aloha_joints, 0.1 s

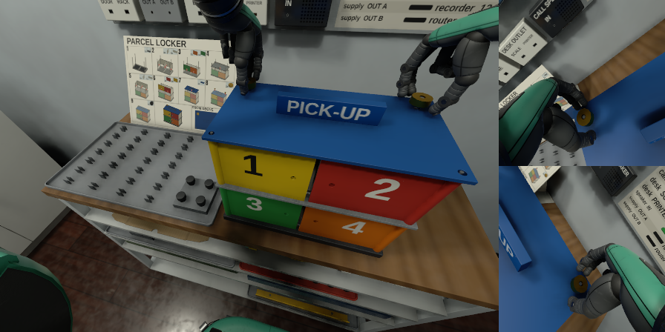R joints 140 57 -114 110 99 -60 25, 513 -161 292, -1 -2 -100, 88 47 -1, 44, tips 15 17 124, 23 76 126, 6 76 125, -10 40 66, -21 39 59. L joints 144 46 -118 112 88 -68 65, 517 134 292, -1 -1 -100, -100 0 1, 43, tips 15 -18 124, 23 -76 125, 6 -76 126, -10 -40 66, -21 -39 59. Torso joints 228. Base. Head 15 40. Camera 143 23 477, 64 20 -74, 26 -96 -4
[2.518, 0.801, -2.060, 1.958, 1.541, -1.179, 1.133, 0.45, 0.015, -0.018, 0.124, 0.023, -0.076, 0.125, 0.006, -0.076, 0.126, -0.010, -0.040, 0.066, -0.021, -0.039, 0.059, 2.441, 0.989, -1.998, 1.922, 1.734, -1.046, 0.429, 0.46, 0.015, 0.017, 0.124, 0.023, 0.076, 0.126, 0.006, 0.076, 0.125, -0.010, 0.040, 0.066, -0.021, 0.039, 0.059, 0.228, 0.000, 0.000, 0.000, 0.269, 0.698]

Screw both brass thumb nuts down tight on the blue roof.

[2.548, 0.621, -2.103, 1.896, 1.549, -1.398, 1.610, 0.45, 0.015, -0.017, 0.124, 0.023, -0.076, 0.126, 0.006, -0.075, 0.125, -0.010, -0.040, 0.066, -0.021, -0.039, 0.059, 2.283, 0.997, -1.875, 1.760, 2.053, -1.073, -0.257, 0.46, 0.015, 0.017, 0.124, 0.023, 0.076, 0.126, 0.006, 0.077, 0.125, -0.010, 0.040, 0.066, -0.022, 0.039, 0.059, 0.229, 0.000, 0.000, 0.000, 0.268, 0.698]
